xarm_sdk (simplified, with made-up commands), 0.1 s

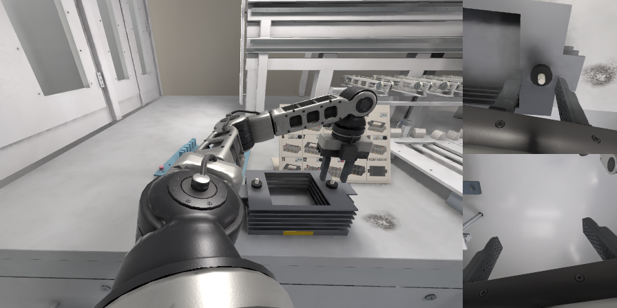R 160 -554 1023, 0 0 -100, 0 100 0, 110. L 439 447 958, 0 0 -100, 93 -37 0, 44. Base. Head 77 28. Camera 61 89 1260, 20 86 -47, 97 -23 0
right.set_servo_cartesian([160.2, -554.2, 1023.1, 180.0, 0.0, 180.0])
right.set_gripper_position(850)
left.set_servo_cartesian([439.4, 446.7, 957.5, 179.8, 0.1, 68.5])
left.set_gripper_position(339)
base.move(0.0, 0.0, 0.0)
head.move(76.8, 27.8)

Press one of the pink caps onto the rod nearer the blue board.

right.set_servo_cartesian([160.1, -554.0, 1023.2, 180.0, 0.0, 180.0])
left.set_servo_cartesian([423.9, 459.0, 973.3, 178.8, -0.5, 81.3])
left.set_gripper_position(239)
base.move(-0.1, 0.0, 0.0)
head.move(76.7, 27.8)
